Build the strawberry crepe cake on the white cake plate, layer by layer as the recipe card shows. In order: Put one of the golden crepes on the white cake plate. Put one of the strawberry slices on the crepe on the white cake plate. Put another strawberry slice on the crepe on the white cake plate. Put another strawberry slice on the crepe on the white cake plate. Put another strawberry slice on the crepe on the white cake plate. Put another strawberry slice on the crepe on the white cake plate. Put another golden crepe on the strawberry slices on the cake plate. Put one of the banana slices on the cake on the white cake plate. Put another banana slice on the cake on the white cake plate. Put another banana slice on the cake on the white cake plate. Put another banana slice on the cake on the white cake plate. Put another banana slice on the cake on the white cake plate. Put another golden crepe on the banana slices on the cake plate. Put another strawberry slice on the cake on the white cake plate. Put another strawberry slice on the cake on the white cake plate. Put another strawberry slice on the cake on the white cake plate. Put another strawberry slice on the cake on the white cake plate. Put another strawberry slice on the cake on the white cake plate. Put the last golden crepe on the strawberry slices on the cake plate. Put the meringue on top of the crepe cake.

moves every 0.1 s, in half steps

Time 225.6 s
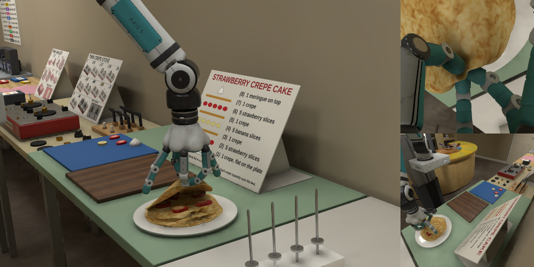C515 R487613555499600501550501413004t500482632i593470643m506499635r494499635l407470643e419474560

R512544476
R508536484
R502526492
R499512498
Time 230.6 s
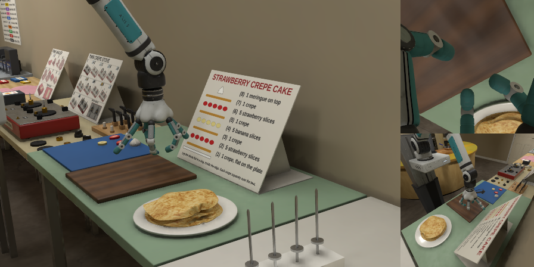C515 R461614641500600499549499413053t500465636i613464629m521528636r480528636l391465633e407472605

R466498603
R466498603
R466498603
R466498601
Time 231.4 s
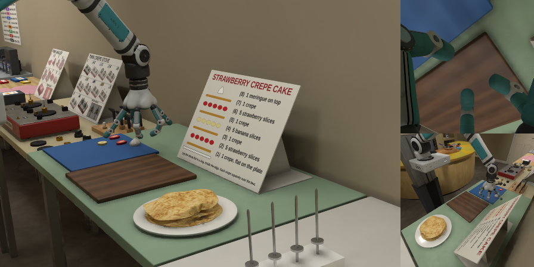C515 R447614683500600499549499413053t500465636i613464629m521528636r480528636l391465633e397484627

R465498596
R465502596
R468510593
R473524582
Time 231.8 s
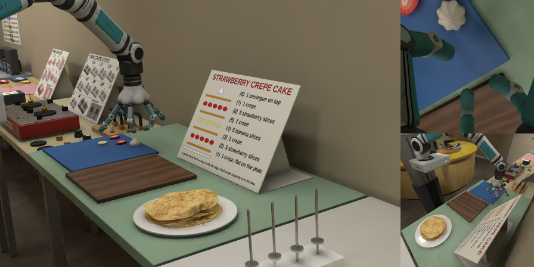C515 R438615708500600499548499412053t500465636i613464629m521528636r480528636l391465633e393496637

R477538566
R486540540
R494532517
R500516502
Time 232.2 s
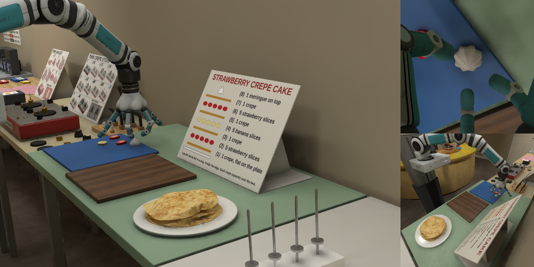C515 R435624718500600499548499412053t500465636i613464629m521528636r480528636l391465633e391509642

hold
hold
hold
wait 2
R501498496
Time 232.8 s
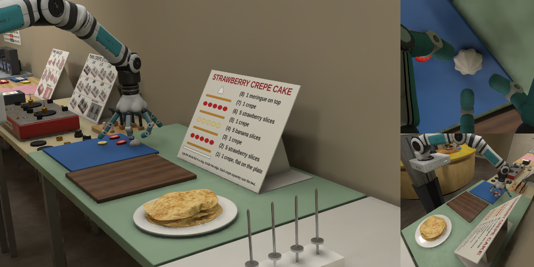C515 R435624718500600500548500412053t500465636i613464629m521528636r480528636l391465633e391509642

R501498494
hold
hold
hold
R501516494t500504497m498497497r502497497
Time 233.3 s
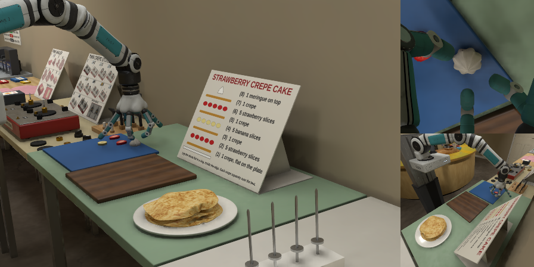C515 R435624718500600500548500412053t500465636i613464629m521528636r480528636l391465633e391509642

R503532495t500505497m497496497r503496497
R501534494
R500524498t500502499m497497499r502497499
R500514498m497496499r503496499
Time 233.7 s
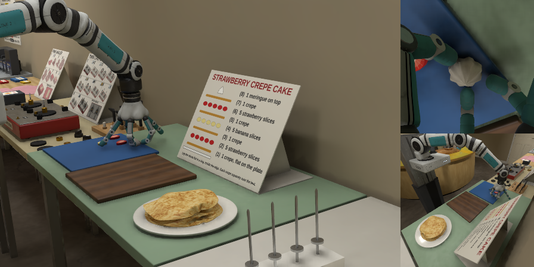C515 R436631718500600500548500412044t500470633i613464629m518524633r482524633l391465633e392515642

R499506498t500501500m497496500r503495500
R500500498t500502500m497496500r503496500
R499500496t500502500m497496500r503496500
R499500496t500504500m497496500r503496500
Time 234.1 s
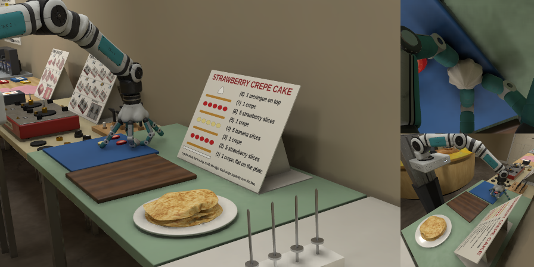C515 R436632717500600500548500412035t500472633i613464629m514519633r486519633l391465633e392516642

Rt500505500m497496500r503496500
Rt500501499m500500499r500499499
Rt500502498i497501503m499499498r501498498l498499498
Ri494502505l500500499
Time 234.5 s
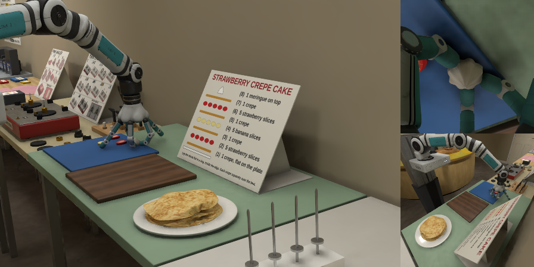C515 R436632717500600500548500412032t500473632i612464630m513518632r487518632l391465633e392516642

Rl501500501
R499494498i494502505l501500501
R499488498i495501504l501500501
R500480498
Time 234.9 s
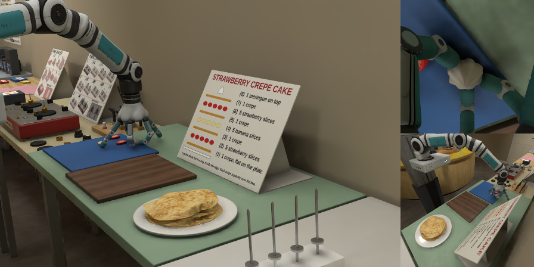C515 R436631718500600500548500412032t500473632i605466636m513518632r487518632l393465634e392515642

R499474496i497501502
R501466488
R504458483
R505464481
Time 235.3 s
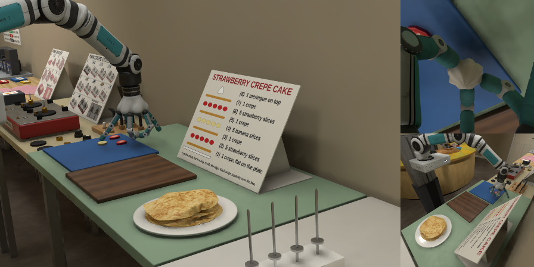C515 R436624715500600500548500412032t500473632i602467638m513518632r487518632l393465634e392508641

R503476482
hold
hold
hold
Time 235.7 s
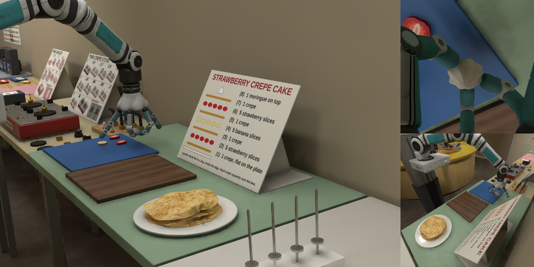C515 R437622714500600500548500412032t500473632i602467638m513518632r487518632l393465634e392504640

hold
R503486486
R507478471t500501499r501499499
R517480442m499499500
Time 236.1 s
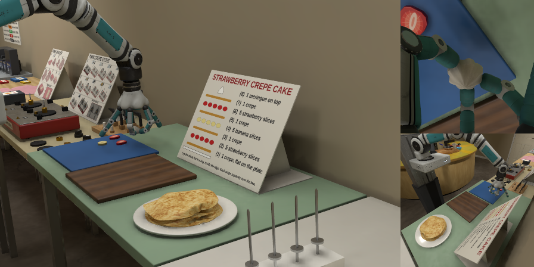C515 R438620710500600500548500412032t500473632i602467638m513518632r487518632l393465634e393501639

R524488413i501500499
R531492396l500500499
R532496392i502499499
R530496390l499500499
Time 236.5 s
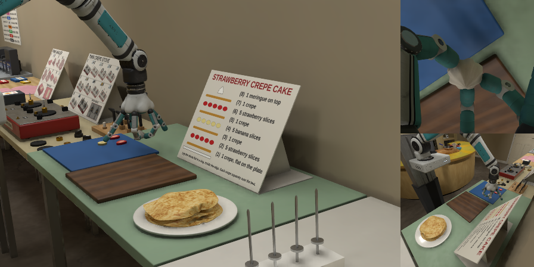C515 R444619688500600500548500412033t500472632i604466636m513518633r487519632l396466637e397488630

R530496390i501499499
R532496391t500501500
R532498391
R532498392i501500499l496499497
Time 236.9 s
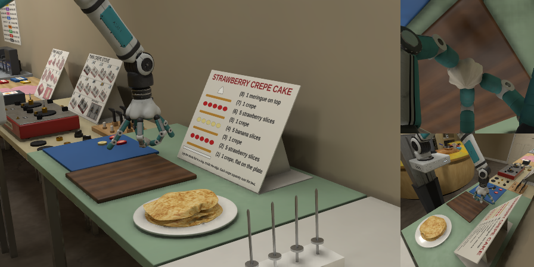C515 R451618665500600500548501412033t500472633i604466636m513518633r487518632l396466637e402480619

R532500392
R534500391
R532500391
R532498392
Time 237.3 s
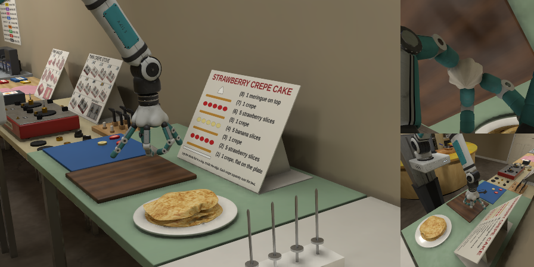C515 R458619642499600500548501412033t500472633i605466635m513518633r487518632l392465634e407475608

R532500392
R533500393
R532500392
R530498392
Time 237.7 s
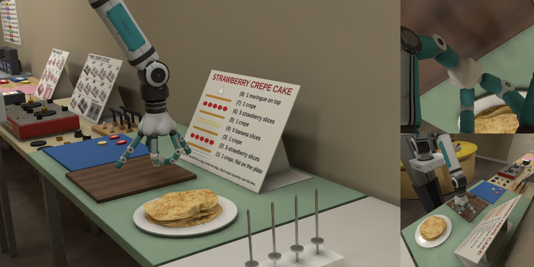C515 R465619619499600500548501412033t500472633i605466635m513518633r487518632l392465634e412472596

R532498392
R532498392
R532498392
R530498392
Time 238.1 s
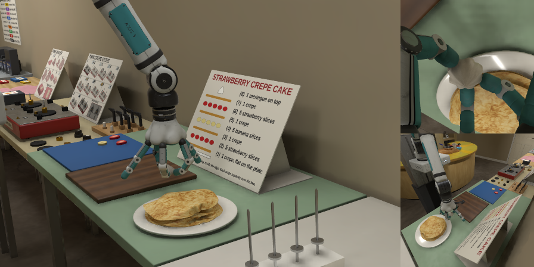C515 R472619595499600500548501412033t500472633i605466635m513518633r487518632l392465634e416472584

R529500394
R529500396
R529502402t500502499r500499500
R527508412
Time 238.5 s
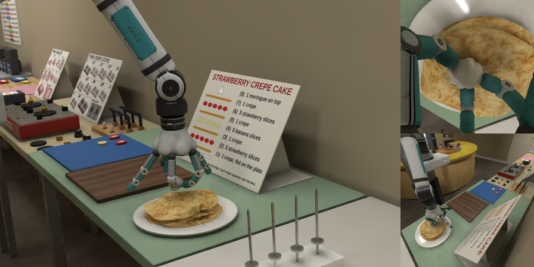C515 R479620573499600501548501412033t500472633i605466635m513518633r486518632l392465634e419474571

R521514425
R513520450
R507522473
R502514490
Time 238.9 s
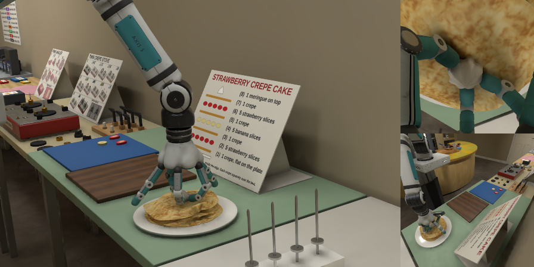C515 R482624564499600500548501412033t500472633i605466635m513518633r486518633l392465634e423478565

hold
R496498499r502498499
hold
R498498500500500498500
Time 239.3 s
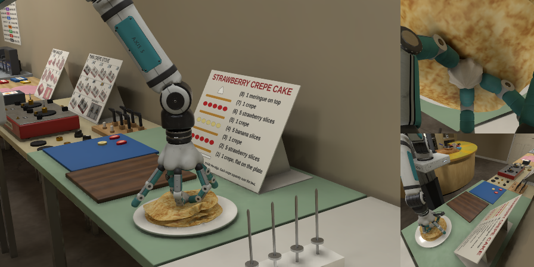C515 R482624563500600500548500412032t500472633i605466635m513518633r487518633l392465634e423479565

hold
hold
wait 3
Rr501499499l499500499
Rt500501500i502499499m501501500r499501500l498499498
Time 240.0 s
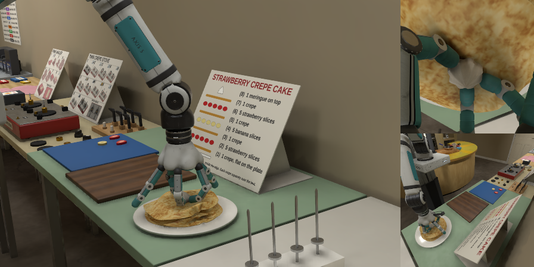C515 R482624563500600500548500412032t500472633i605466635m513518633r487518633l392465634e423479565

Rt500497501i505498496m504505501r496505501l496499497
R498492500t500495501i507498495m506508501r495508501
R498478500t500495501i506498495r495508501l496499496
R496464499r497505501l497499497
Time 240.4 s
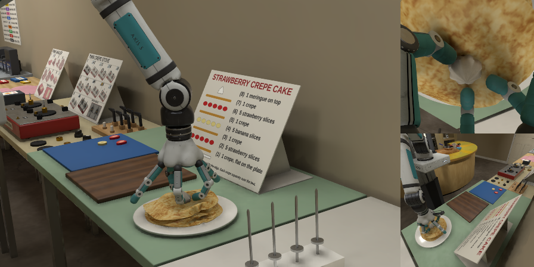C515 R482622563500600500548500412047t500468634i613463629m519526634r482526634l389464631e422477565

R494438500
R490414499
R478400498
R461400498
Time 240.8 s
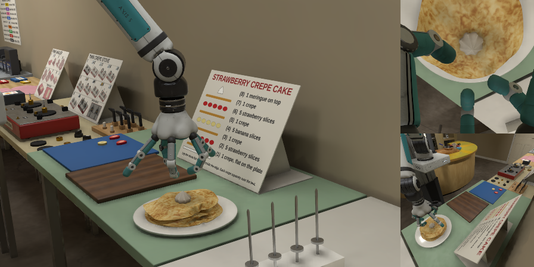C515 R479603563501600500548500412049t500467634i613463629m519527634r481527634l387464629e413466565

R453404498
R451414498
R462436496
R476460498
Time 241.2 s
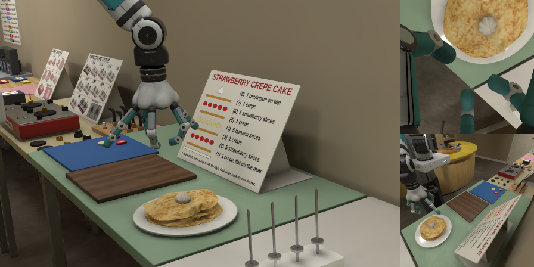C515 R470587563501600500548500412049t500467634i613463629m519527634r481527634l387464629e399453565

R490482499
hold
R498500500
hold
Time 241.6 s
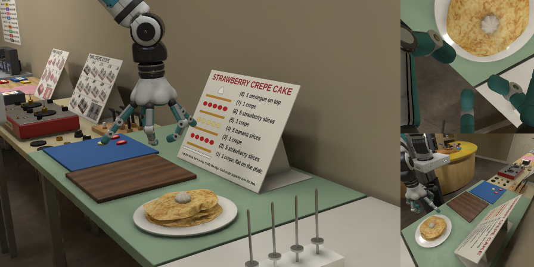C515 R469586563500600500548500412049t500467634i613463629m519527634r481527634l387464629e397452565

hold
hold
hold
hold
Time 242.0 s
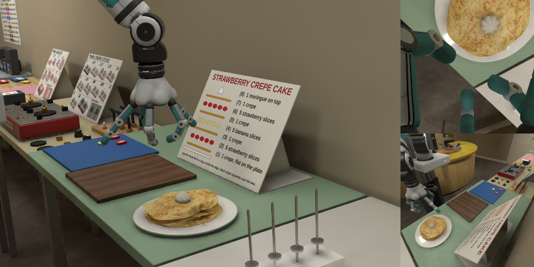C515 R469586563500600500548500412049t500467634i613463629m519527634r481527634l387464629e397452565

hold
hold
hold
hold
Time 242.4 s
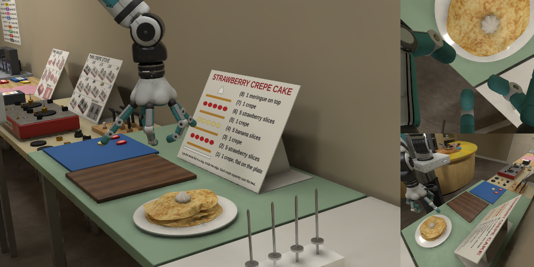C515 R469586563500600500548500412049t500467634i613463629m519527634r481527634l387464629e397452565

done
